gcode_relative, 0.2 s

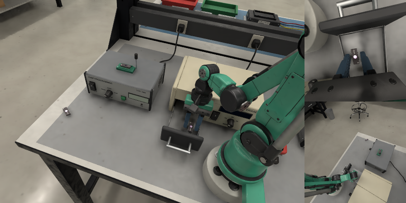R 131 -101 46, 0 21 -98, 100 0 0, 24. Camera 167 282 504, 17 -68 -72, -95 -31 7

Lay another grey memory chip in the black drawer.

G91 G1 X0.4 Y-0.2 Z2.0 A-0.1 B-0.2 C0.3 S23.6
